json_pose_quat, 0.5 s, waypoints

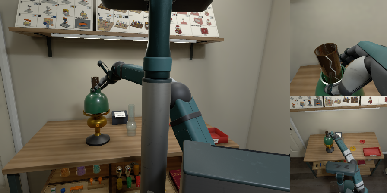R 490 600 324, -8 76 -65, 99 10 -1, 52, tips 14 13 125, 21 81 125, 4 80 125. Camera -349 129 504, 95 21 -23, 22 -97 2
{"arm": {"position": [0.490, 0.600, 0.324], "rotation": [0.315, -0.609, -0.672, -0.279], "gripper": 0.052, "thumb": [0.014, 0.013, 0.125], "index": [0.021, 0.081, 0.125], "middle": [0.004, 0.080, 0.125]}}

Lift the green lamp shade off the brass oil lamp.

{"arm": {"position": [0.490, 0.600, 0.334], "rotation": [0.311, -0.614, -0.667, -0.284], "gripper": 0.037, "thumb": [0.017, 0.031, 0.122], "index": [0.021, 0.069, 0.124], "middle": [0.004, 0.074, 0.124]}}
